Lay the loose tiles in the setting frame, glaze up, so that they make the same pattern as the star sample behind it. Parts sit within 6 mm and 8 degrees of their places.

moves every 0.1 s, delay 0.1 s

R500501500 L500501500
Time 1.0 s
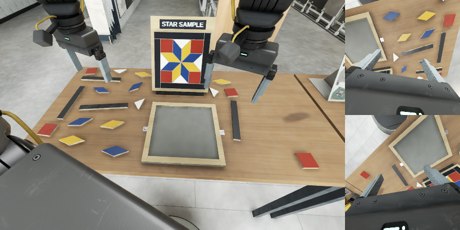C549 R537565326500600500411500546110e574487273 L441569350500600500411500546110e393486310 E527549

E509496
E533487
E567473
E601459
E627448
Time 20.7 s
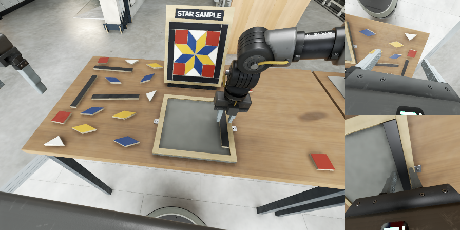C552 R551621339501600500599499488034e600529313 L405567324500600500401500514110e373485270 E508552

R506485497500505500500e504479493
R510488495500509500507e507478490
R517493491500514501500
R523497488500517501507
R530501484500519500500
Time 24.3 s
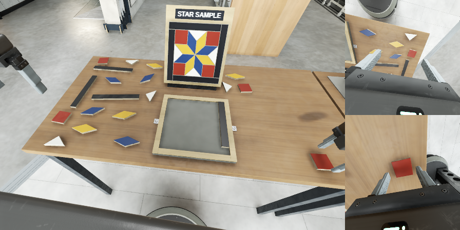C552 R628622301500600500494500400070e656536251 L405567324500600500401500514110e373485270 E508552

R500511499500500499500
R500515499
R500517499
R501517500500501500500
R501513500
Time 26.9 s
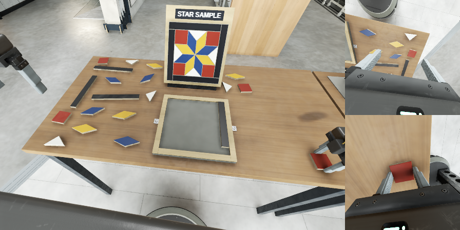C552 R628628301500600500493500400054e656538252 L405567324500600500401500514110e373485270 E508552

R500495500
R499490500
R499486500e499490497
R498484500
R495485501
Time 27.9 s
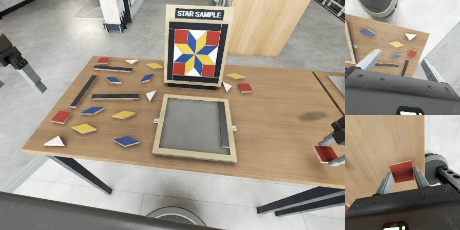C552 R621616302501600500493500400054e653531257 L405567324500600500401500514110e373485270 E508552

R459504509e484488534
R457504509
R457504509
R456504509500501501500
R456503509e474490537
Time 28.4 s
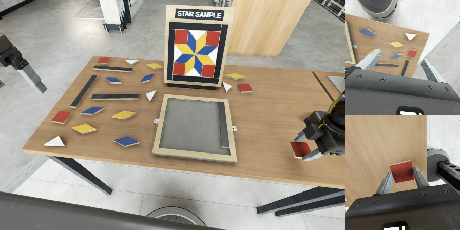C552 R601616307501600500492500400054e644526274 L405567324500600500401500514110e373485270 E508552

R456503510
R456503510
R455504510
R455504509500501500500e464493534
R456503509
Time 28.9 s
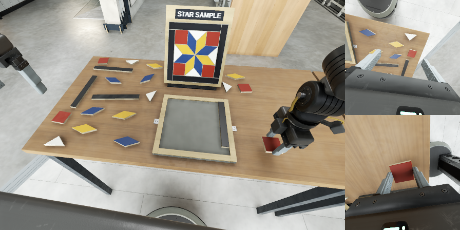C552 R579617311501600500491500400054e628523292 L405567324500600500401500514110e373485270 E508552

R455503509
R455503510
R456505510500501501500e461497526
R457504510
R458504509
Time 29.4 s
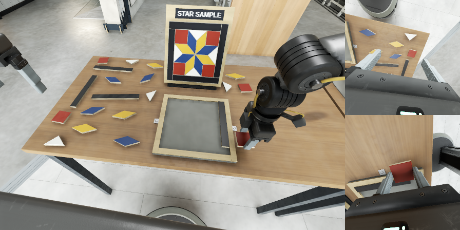C552 R556617317500600500489500401054e609521306 L405567324500600500401500514110e373485270 E508552

R461505508
R466507507
R472510506501501500500
R480512504
R486513503
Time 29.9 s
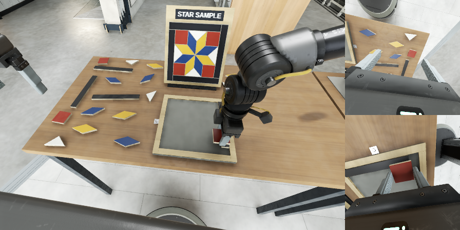C552 R541618320501600500488500401054e594523313 L405568324500600500401500514110e373485270 E508552

R492513502
R497512501
R500509500
R500506500
hold
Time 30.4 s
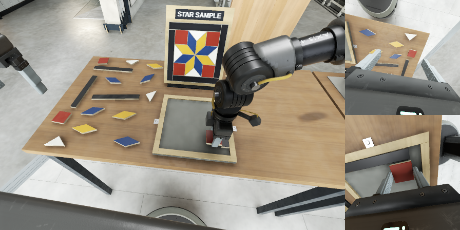C552 R538622320500600500488500401054e592526315 L405567324500600500401500514110e373485270 E508552

hold
R500504500
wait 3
R500505500
R500508500
R500511500499500500500
R501511500
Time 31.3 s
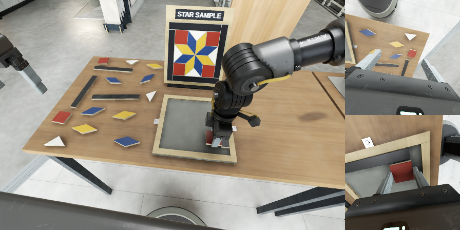C552 R538623321500600500488501401054e591527315 L405567324500600500401500514110e373485270 E508552

R501511500
R500509499
R500507499
hold
R500505500
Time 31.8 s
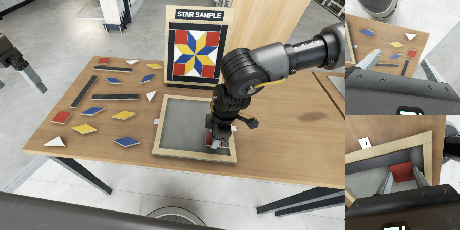C552 R538626321500600500488500401054e591529316 L405567324500600500401500514110e373485270 E508552

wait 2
R500505500500500500514
R500505500500500500508
hold
R500505500
hold
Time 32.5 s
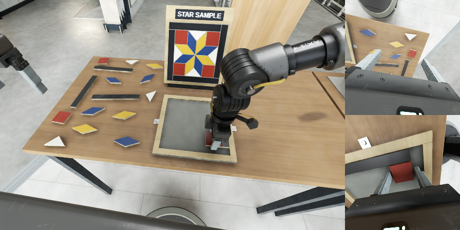C552 R538626320500600500488500401062e591529316 L405567324500600500401500514110e373485270 E508552

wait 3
R500502500e500496499
R500500500
R500494500
R500489499
R501485499
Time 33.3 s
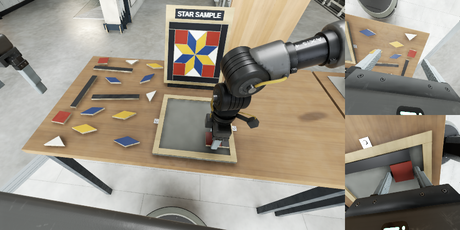C552 R538623321500600500488500401062e591526315 L405567324500600500401500514110e373485270 E508552

R503483499500499500500
R508484498500495500500
R514486497500492500500
R523492494500488500500e522487487
R530497492500486500500
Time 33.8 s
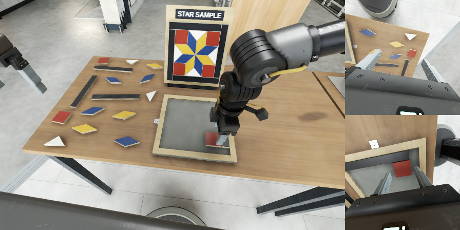C552 R542614320500600500495500400062e597519311 L405567324500600500401500514110e373485270 E508552

R539501489500484500500
R545502488500483500500
R548504487500483500500
R549504486499484500500e545501472
R549504486499484500500
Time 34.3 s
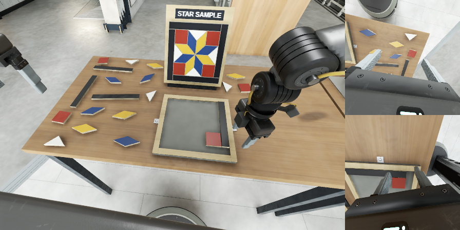C552 R561613314500600500523500403062e617518300 L405567324500600500401500514110e373485270 E508552

R548503486500484500500
R548505486500484500500
R549505486500484500500e539506461
R549505487500483500500
R548504487500483499500
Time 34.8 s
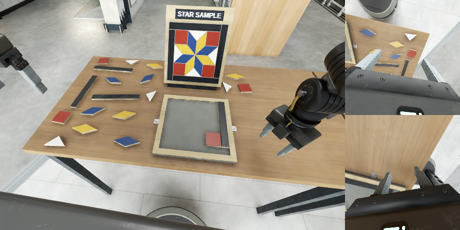C552 R585613307499600500548500412062e638521281 L405567324500600500401500514110e373485270 E508552

R547503487500484499500
R548504487500484499500
R548504488500484500500
R547504488500484500500
R543503489500484500500e517510461
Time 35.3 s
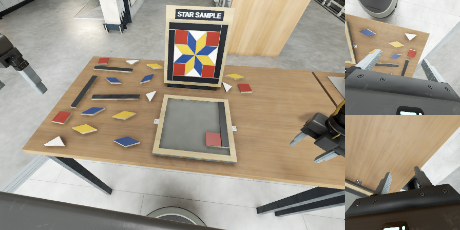C552 R608613301499600500570500428062e652528260 L405568324500600500401500514110e373486270 E508552

R536501490500484499500
R527500493500486499500
R519500495500488499500
R511501497500493500500
R506502499500496500500
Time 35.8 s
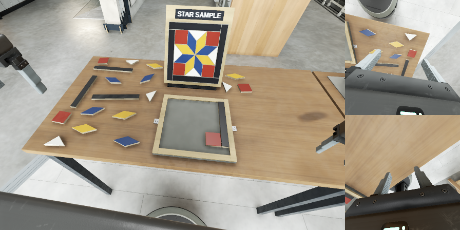C552 R623612298499600500585500447062e656531249 L405567324500600500401500514110e373485270 E508552

hold
hold
hold
L499504500
R500504499 L498503500
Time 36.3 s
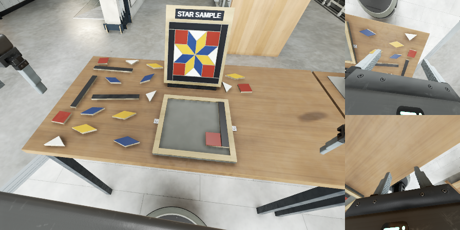C552 R624611297499600500586500448062e656531248 L405567324500600500401500514110e373485270 E508552

L496503501501501499500
L492502502502501498500
L488502502503502497500
L484502503504502496500e488508486
L482503503505503496500
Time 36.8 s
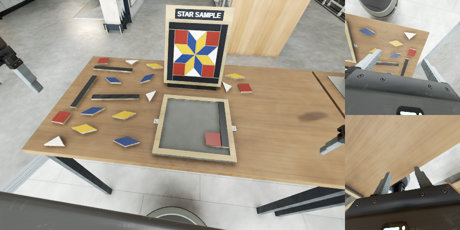C552 R623611297499600500586500448062e656531248 L401566325503600503401503516110e369488266 E508552

L479503503506504496500
L476504503506505495500e481517481
L474506504507505494500
L472508504508506494500
L472511503508508494500e478527480
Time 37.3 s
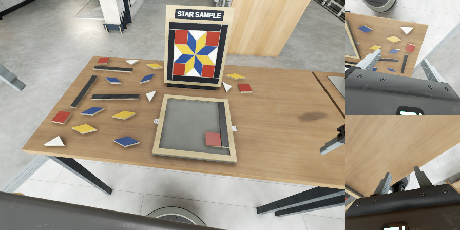C552 R623611297499600500586501448062e656531248 L389567327514598514404510525110e360497257 E508552

L472515503509509494500
L473519504509511494500
L475523506510512495500
L477527508510514495500e481542491
L482532510511515495500e481547496
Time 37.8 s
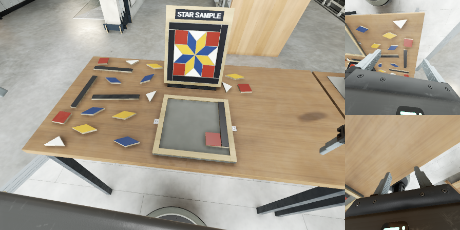C552 R624612297499600500586501448062e656532248 L377574329526594524410514542110e349515250 E508552

L487535512511517496500e484549502
L493537515511519497500e487547508
L499539519512521498500e490548514
L506538523512523499500e494545522
L512539527513525501500e497542528
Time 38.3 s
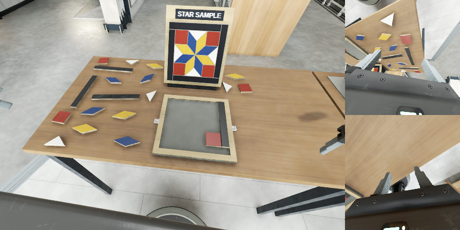C552 R624612297499600500586501448062e656532248 L373589336541586531429509570110e343538254 E508552

L517537529513527503500
L522532532514529505500
L525529533514530506500
Re499500500 L528523536515530507500e512521544
L529518536515531509500e514510545
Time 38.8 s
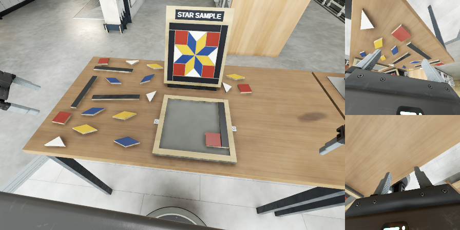C552 R624612297499600500586500448062e656532248 L382604351550582527470487594110e346554273 E508552

L530512538516534512500e518499549
L530507538516535515500e521493551
L527504535515534516500e523487546
L526502531514536516500e526482545
L523501527512537517500e528477543
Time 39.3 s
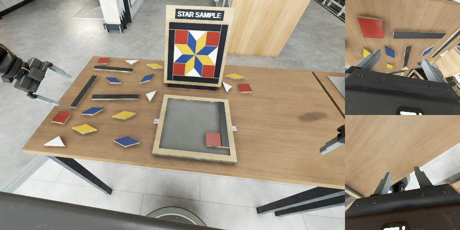C552 R623611297499600500586500448062e656531248 L396606368546586521528464589110e356549296 E508552

L519502521510537516500e530475539
L515504516507536516500e530474535
L511504512505534515500e531473531
L507504509503531514500
L502502507502529513500e529475522
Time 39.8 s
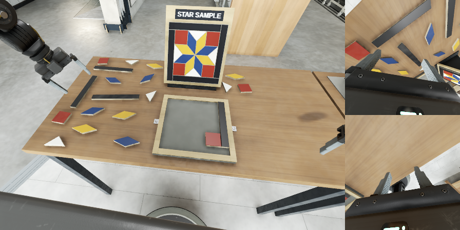C552 R624611297499600500586500448062e656531248 L404606377531595509581469549110e371537312 E508552

L498498506502527513500
L495495506501525512500e526474515
L493494506501522511500
L492492506501519510500e523477510
L491492505500516509500
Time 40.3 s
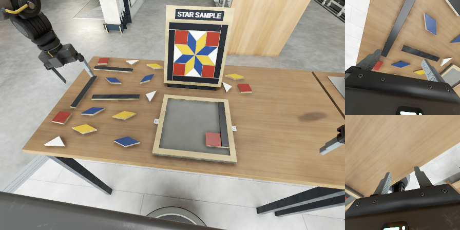C552 R623612297499600500586500448062e656531248 L402603380514599501599486510110e383527320 E508552

L491490505500514508500
L492491504500512507500
L493492504501510506500e512486503
L494495503500507505500
L496497502500504503500
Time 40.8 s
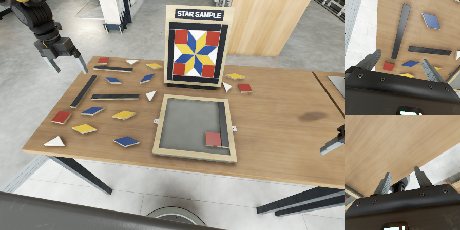C552 R624611297499600500586500448062e656531248 L398596382501600500599499487110e391519322 E508552

hold
hold
hold
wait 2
L500505499
L500507499
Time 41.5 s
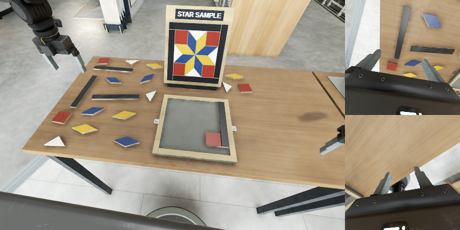C552 R623612297499600500586500448062e656531248 L398595383500600500599500486110e391519322 E508552

hold
L500506500
hold
hold
hold
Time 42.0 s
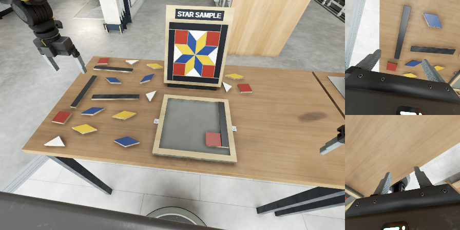C552 R623612297499600500586500448062e656531248 L398596383500600500599500486110e391519322 E508552

L499505500
L499507501500501500490
L498512504
L498517507500500501475
L497525509
L497531510501500500480
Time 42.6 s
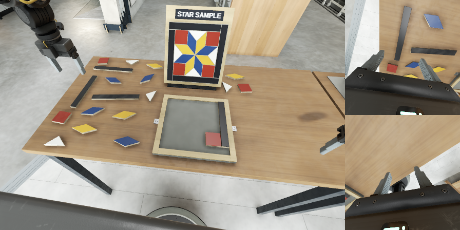C552 R624611297499600500586500448062e656531248 L397600384500600500599500486085e393522324 E508552

L496536510
L496537509501500500480
L497536507
L499534506500500500490
L500529504
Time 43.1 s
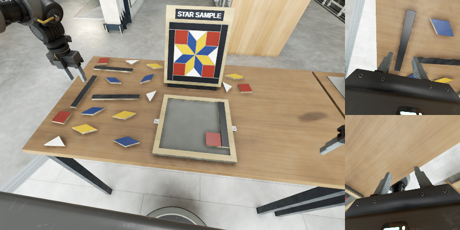C552 R624611297499600500586500448062e656531248 L395615389500600500599500486044e395532328 E508552

L500523501
L499515500
L499509500
L500506500
L501504500500500500503
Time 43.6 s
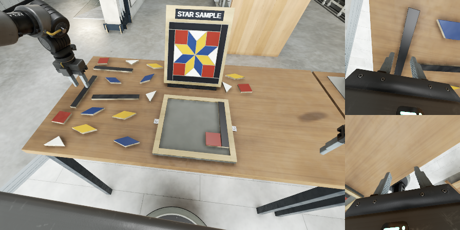C552 R624611297499600500586500448062e656531248 L395622389500600500599500486043e395536329 E508552

hold
hold
L500504500500500500495
hold
hold
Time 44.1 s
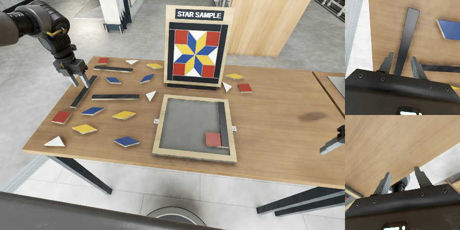C552 R624611297499600500586500448062e656531248 L395622389500600500599500486041e395536329 E508552

hold
hold
L500505499
L500507499
L500512499
L500515500
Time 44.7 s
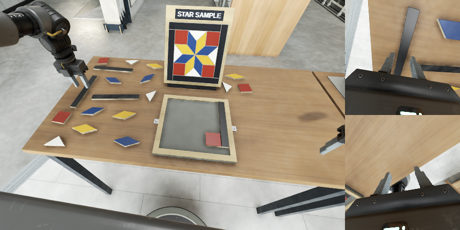C552 R623611297499600500586500448062e656531248 L395623389500600500599500486041e395537329 E508552

L500518500
L500517500
L500514499e497511500
L500509500
L500506500
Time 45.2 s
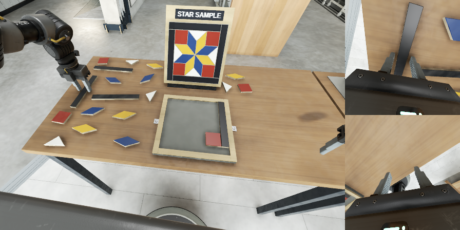C552 R623611297499600500586500448062e656531248 L395628389500600500599500486041e394541330 E508552

hold
hold
L500503500500500500496
hold
L499504500500500500496
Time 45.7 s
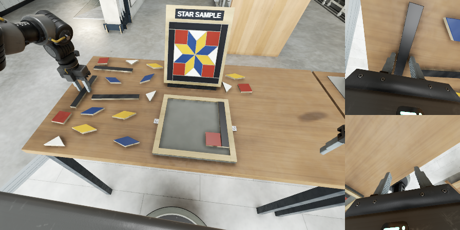C552 R623611297499600500586500448062e656531248 L395629389500600500599500486037e395541330 E508552

hold
L500504500500500500496
hold
L500504500500500500496
L500504500
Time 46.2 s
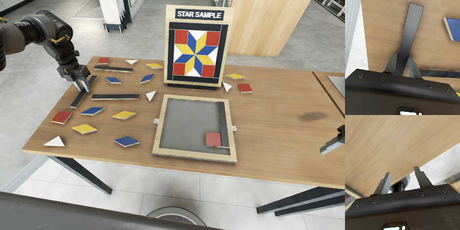C552 R623611297499600500586500448062e656531248 L395629389500600500599500486026e395541330 E508552

L500504500500500500496
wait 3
L500502500
L500500500
L500495500
L500490499
L500486499
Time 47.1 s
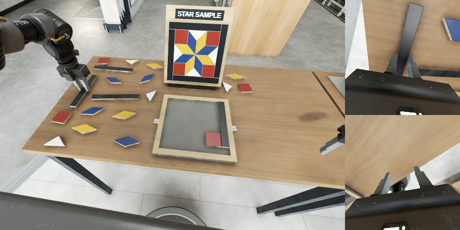C552 R624611297499600500586500448062e656531248 L395627389500600500599500486026e394540329 E508552

L501483499
L505484498
L509486495
L515492492
L521497488
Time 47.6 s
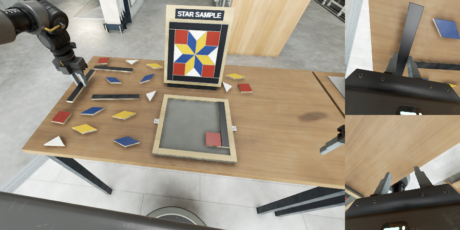C552 R624611297499600500586500448062e656531248 L398618388500600500599500486026e393534328 E508552

L529501485
L535502482500500500500
L540503480
L544503479500499500500e502491499
L546503478
